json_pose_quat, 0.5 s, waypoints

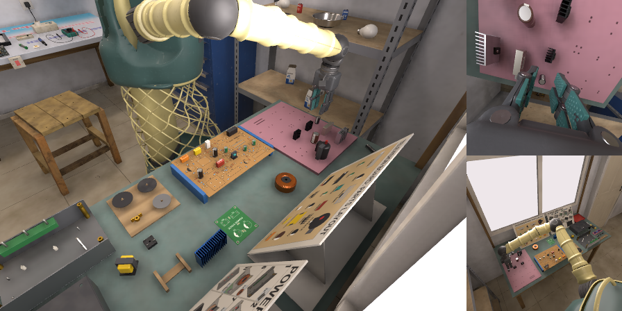R 773 -245 92, -1 0 -100, -84 55 1, 33. Base. Camera 644 -1177 629, -18 71 -68, 97 24 0
{"arm": {"position": [0.773, -0.245, 0.092], "rotation": [0.003, 0.476, -0.880, -0.001], "gripper": 0.033}, "base": [0.000, 0.000, 0.000]}

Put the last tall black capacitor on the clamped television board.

{"arm": {"position": [0.776, -0.241, 0.054], "rotation": [0.001, 0.476, -0.879, -0.001]}}
